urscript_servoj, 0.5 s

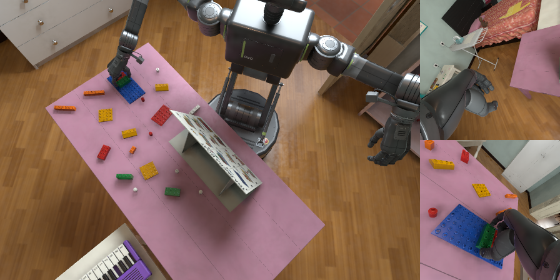R joints 83 120 -114 113 48 -24 49, 235 -599 31, 0 0 -100, 88 -48 0, 38, tips 14 10 125, 14 82 125, 6 45 63, -11 43 56, -22 42 51. L joints 94 80 -39 112 81 -108 39, 388 428 409, 0 0 -100, -97 -25 0, 26, tips 15 -26 124, 21 -67 126, 4 -67 125, -12 -68 122, -28 -70 109. Torso joints 220. Base. Camera 835 32 1223, -35 -10 -93, -33 94 3
servoj([1.4560, 2.1018, -1.9881, 1.9663, 0.8454, -0.4126, 0.8551]) # right
rq_move(153) # right
set_thumb([0.014, 0.010, 0.125]) # right
set_index([0.014, 0.082, 0.125]) # right
set_middle([0.006, 0.045, 0.063]) # right
set_ring([-0.011, 0.043, 0.056]) # right
set_little([-0.022, 0.042, 0.051]) # right
servoj([1.6430, 1.3925, -0.6865, 1.9550, 1.4157, -1.8875, 0.6778]) # left
rq_move(186) # left
set_thumb([0.015, -0.026, 0.124]) # left
set_index([0.021, -0.067, 0.126]) # left
set_middle([0.004, -0.067, 0.125]) # left
set_ring([-0.012, -0.068, 0.122]) # left
set_little([-0.028, -0.070, 0.109]) # left
set_torso([0.220])
set_base([0.000, 0.000, 0.0000])

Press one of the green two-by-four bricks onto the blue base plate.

servoj([1.4967, 2.0820, -2.0498, 1.9383, 0.7977, -0.3962, 0.8873]) # right
rq_move(193) # right
set_thumb([0.017, 0.044, 0.118]) # right
set_index([0.018, 0.047, 0.118]) # right
servoj([1.6454, 1.3863, -0.6873, 1.9536, 1.4125, -1.8917, 0.6795]) # left
set_ring([-0.012, -0.069, 0.122]) # left
set_base([0.000, 0.000, 0.0003])
